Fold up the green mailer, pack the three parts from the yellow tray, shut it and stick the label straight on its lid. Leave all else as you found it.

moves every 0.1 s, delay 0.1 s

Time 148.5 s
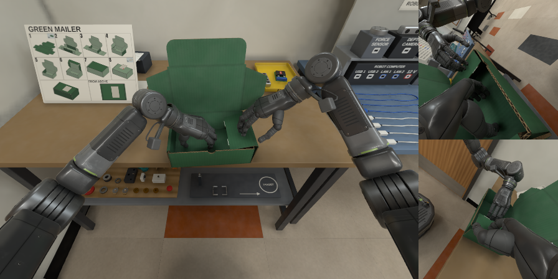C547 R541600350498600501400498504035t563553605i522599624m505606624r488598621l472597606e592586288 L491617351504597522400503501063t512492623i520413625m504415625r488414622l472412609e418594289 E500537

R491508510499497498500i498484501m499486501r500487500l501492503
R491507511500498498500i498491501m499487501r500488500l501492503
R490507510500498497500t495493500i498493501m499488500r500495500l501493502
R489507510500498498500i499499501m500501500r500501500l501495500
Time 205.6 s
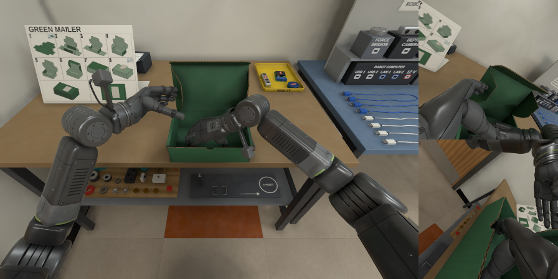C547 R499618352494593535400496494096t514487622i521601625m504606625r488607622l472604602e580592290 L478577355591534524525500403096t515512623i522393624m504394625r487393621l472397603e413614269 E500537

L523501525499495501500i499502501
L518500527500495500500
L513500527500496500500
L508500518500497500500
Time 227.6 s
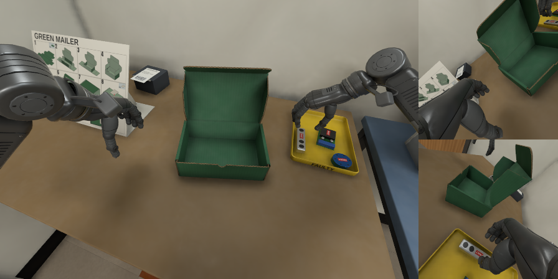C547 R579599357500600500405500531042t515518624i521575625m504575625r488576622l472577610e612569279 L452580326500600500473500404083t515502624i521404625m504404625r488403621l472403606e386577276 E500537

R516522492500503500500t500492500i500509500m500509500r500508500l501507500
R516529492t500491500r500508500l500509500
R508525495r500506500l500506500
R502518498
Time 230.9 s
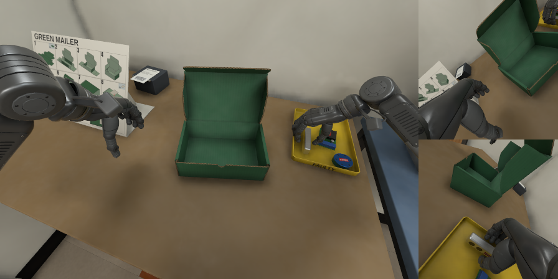C547 R583615355499600501406499534038t515517625i521570626m505571624r488575622l472576609e614575274 L452581326500600500473499404083t515502624i521404625m504404625r488403621l472403606e386577276 E500537

Rt500504500i500503500
Rm499505502
Rt500503500
Rm500506502
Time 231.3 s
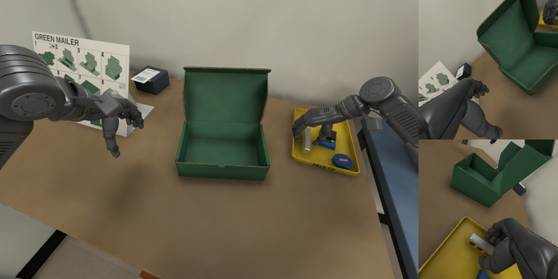C547 R583615355499600501406499534038t515519625i521574626m504571625r488575622l472576609e615575274 L452581326500600500473500404083t515502624i521404625m504404625r488403621l472403606e386577276 E500537

hold
Rt500506500i500494500m500497501r500494500l500496500
Rm500495500
Rt500506500i500494500m500495500r500494500l500496500
Rt500505500i500494500m500494500r500494500l500495500
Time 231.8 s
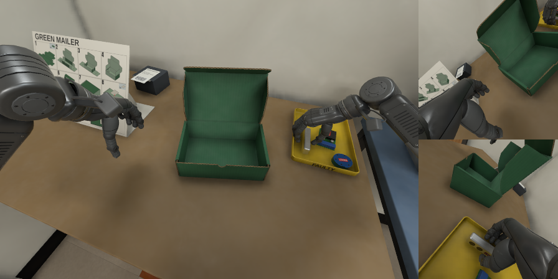C547 R583615355499600501406499534034t515522625i521571626m504571626r488572622l472574609e615575274 L452581326500600500473500404083t515502624i521404625m504404625r488403621l472403606e386577276 E500537

Rt500505500i500494500m500495500r500494500l500495500
Rt500505500i500494500m500494500r500494500l500495500
Rt500505500i500494500m500495500r500494500l500494500
Rt500500499i500498500m500495500r500494500l500494500
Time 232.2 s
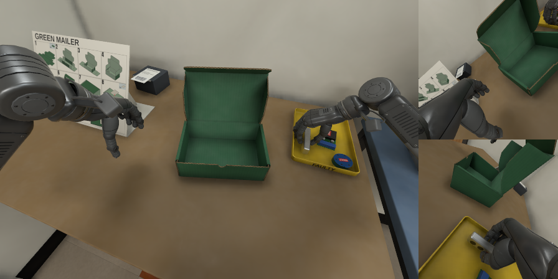C547 R583616355500600500406499534019t515529625i521563626m504564625r488563622l472567609e615575274 L452581326500600500473499404083t515502624i521404625m504404625r488403621l472403606e386577276 E500537

Rm500494499r500494500l500494500
Rt501508498i500495498m500499499l500493500
R500497499t501517496i499492498m500500499
R500492499t501522494i499490497m500499499r500498499
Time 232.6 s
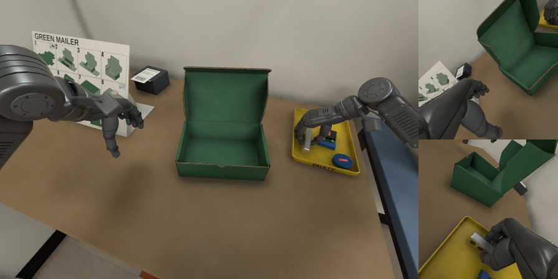C547 R583616355500600500406500534017t515528624i521561626m504559625r488557622l472560610e615575274 L452581326500600500473500404083t515502624i521404625m504404625r488403621l472403606e386577276 E500537

R499485499m500497499r500497499
R499477499i500487495m501496498
R499469500t500518494
R500463499
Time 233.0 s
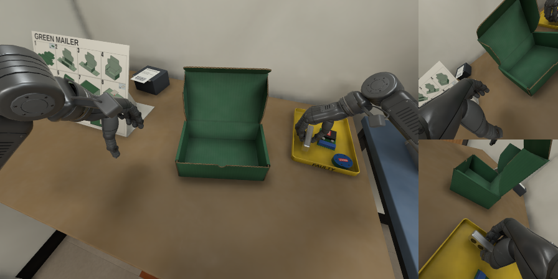C547 R583611355500600500406500534015t516531624i521562626m504560625r487558623l472557610e615574274 L452581326500600500473500404083t515502624i521404625m504404625r488403621l472403606e386577276 E500537

R499466499i499488496
R500480499
hold
hold
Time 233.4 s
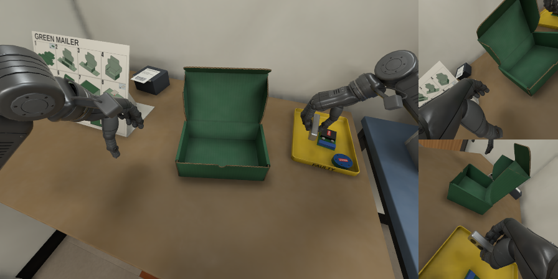C547 R583600355500600500406500534015t516531625i521561626m505560625r487558623l472557610e615569276 L452581326500600500473500404083t515502624i521404625m504404625r488403621l472403606e386577276 E500537

hold
Rt499518494m500497499r501496498
hold
R499498499
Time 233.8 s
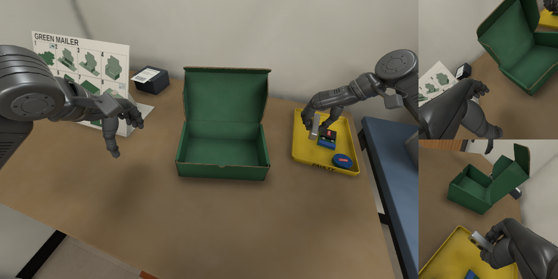C547 R583599355500600500406500534015t516531624i521561626m504560625r488557622l472557610e615569276 L452581326500600500473499404083t515502624i521404625m504404625r488403621l472403606e386577276 E500537

R498498499
hold
R499499498
hold
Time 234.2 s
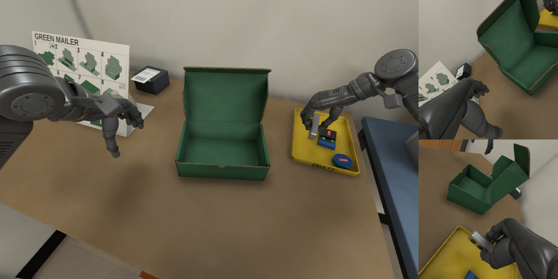C547 R583599355500600500406500534015t516531624i521561626m504560625r488558622l472557610e615569276 L452581326500600500473500404083t515502624i521404625m504404625r488403621l472403606e386577276 E500537

hold
R493483489500502500500
R485470477500505500500e515492486
R477473463500508500500e522493475
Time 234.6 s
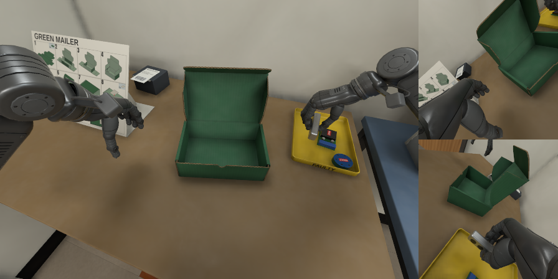C547 R581596352500600500407500536015t516531624i521561626m504560625r488558622l472557610e616569274 L452581326500600499473499404083t515502624i521404625m504404625r488403621l472403606e386577275 E500537

R471487454500509500500e524498468
R468495449500510500500
R467497449500511501500
R465497451499511501500
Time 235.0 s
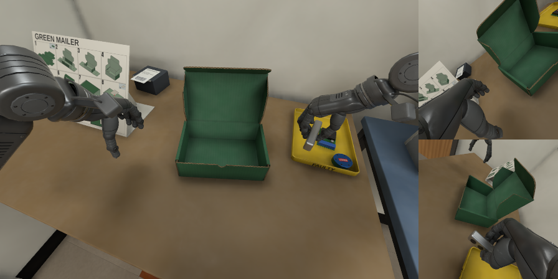C547 R570590334501600501412500548015t516531624i521561626m504560625r488558622l472557610e625567263 L452581326500600500473500404083t515502624i521404625m504404625r488403621l472403606e386577276 E500537

R462496456499511501500
R453497471500511500500
R446498487500511500500
R440498498499511501500
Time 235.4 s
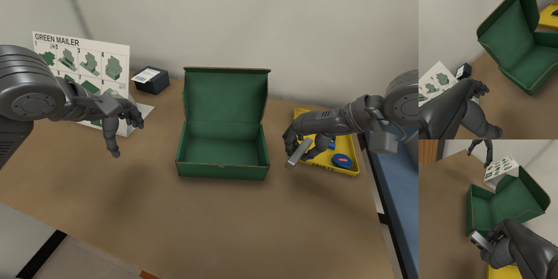C547 R553590320500600501421500561015t516531624i521561626m504560625r488558622l472557610e628566257 L452581326500600500473500404083t515502624i521404625m504404625r488403621l472403606e386577276 E500537

R440499504499512501500e467505547
R443500511500514500500
R449503518501516500500
R464514528500517500500
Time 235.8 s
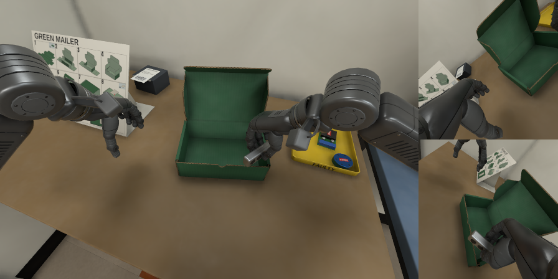C547 R529590323500600500433500574015t516531624i521561626m504560625r488558622l472557610e616569275 L452581326500600500473499404083t515502624i521404625m504404625r488403621l472403606e387577276 E500537

R481528534500517500500
R494543529500512500500
R500551518
R503543507t498518494m500498499
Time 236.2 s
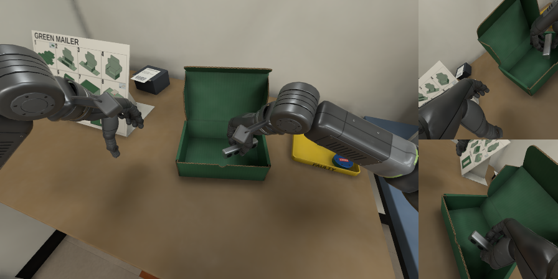C547 R521603335500600499448501586015t516531624i521561626m504560625r488558622l472557610e604574284 L452581326500600500473500404083t515502624i521404625m504404625r488403621l472403606e387577276 E500537

R503528501
R502516500
R501511499
R501506499
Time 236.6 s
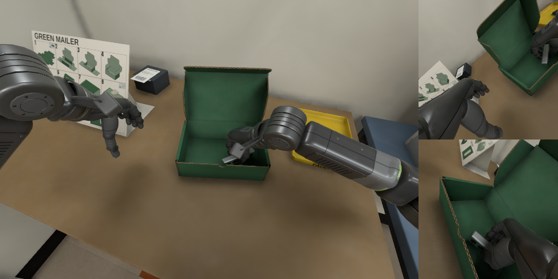C547 R522614336500600499449500586015t515531624i521561626m504560625r488558622l472557610e604581282 L452580326500600500473500404083t515502624i521404625m504404625r488403621l472403606e387577276 E500537

hold
R501499499501500500500
hold
R500498499
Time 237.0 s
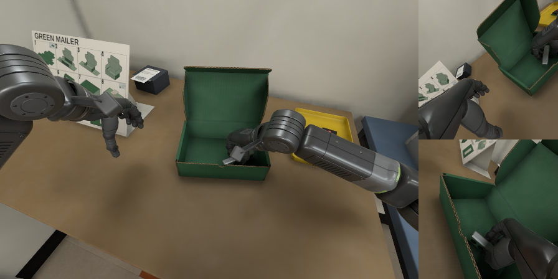C547 R522615336500600500449500586015t515531624i521561626m504560625r488558622l472557610e604582281 L452580326500600500473500404083t515502624i521404625m504404625r488403621l472403606e387577276 E500537

Rt499509498i500494499m500499500r500498499
Rt500501500i500499500m500499500r500499500
Rt500499500i500501500m500501500r500501500l500501500
Rt500499500i500502500m500502500r500502500l500502500
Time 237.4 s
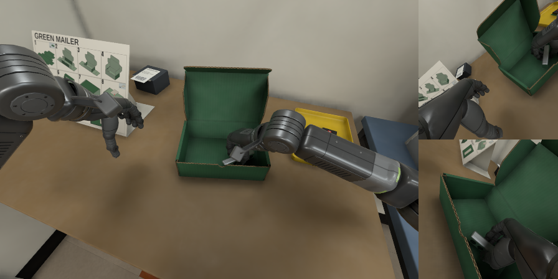C547 R522615336500600500449500586017t515529625i521562626m504561625r488558622l472557610e604582281 L452581326500600500473500404083t515502624i521404625m504404625r488403621l472403606e387577276 E500537

Rt500499500i500503500m500503500r500503500l500503500
Rt500498500i500503500m500503500r500503500l500504500
Rt500492499i500508499m500508500r500512500l499512500
Rt500493499i500508499m500508500r500512499l500511500
